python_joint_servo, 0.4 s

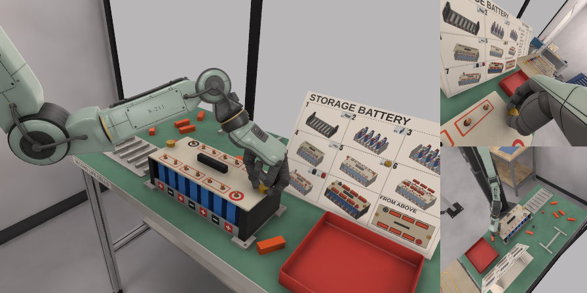R joints 28 11 97 -22 -78 38, 548 -318 985, 1 0 -100, 39 -92 1, 12, tips 18 41 148, 31 69 149, 7 77 151, -13 51 68. Torso joints 821. Base. Camera 70 -658 1414, 61 62 -49, 72 -69 2
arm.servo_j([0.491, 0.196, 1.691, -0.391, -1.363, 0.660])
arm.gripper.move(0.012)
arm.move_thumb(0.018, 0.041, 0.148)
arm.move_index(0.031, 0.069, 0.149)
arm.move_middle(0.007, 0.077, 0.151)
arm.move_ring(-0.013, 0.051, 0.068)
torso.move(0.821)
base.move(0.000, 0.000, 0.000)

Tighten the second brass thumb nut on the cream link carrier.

arm.servo_j([0.463, 0.213, 1.670, -0.468, -1.421, 0.780])
arm.gripper.move(0.000)
arm.move_thumb(0.024, 0.070, 0.137)
arm.move_index(0.028, 0.056, 0.144)
arm.move_middle(0.007, 0.057, 0.142)
base.move(0.000, 0.000, -0.001)
